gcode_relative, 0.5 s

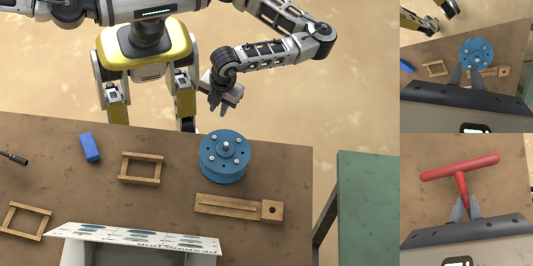R 179 -526 846, 0 0 -100, -77 64 0, 17. L 343 116 1034, 0 0 -100, 73 68 0, 21. Base. Camera 1249 -288 2466, -50 20 -84, 28 96 6

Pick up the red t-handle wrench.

T1 G91 G1 X16.0 Y13.8 Z68.0 A-0.1 B-0.1 C-7.1 S0.5
